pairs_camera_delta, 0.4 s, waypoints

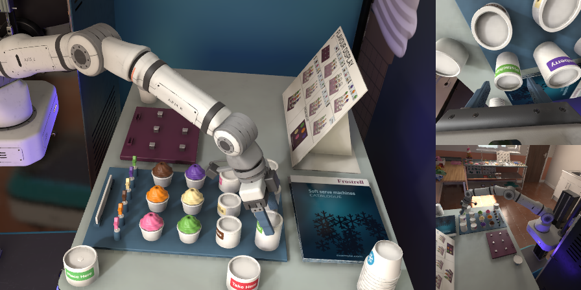R 117 159 1116, 36 81 47, 20 -56 80, 74. Camera 853, 6 -82 -57

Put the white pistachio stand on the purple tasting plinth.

position x=-2 y=+15 z=+11
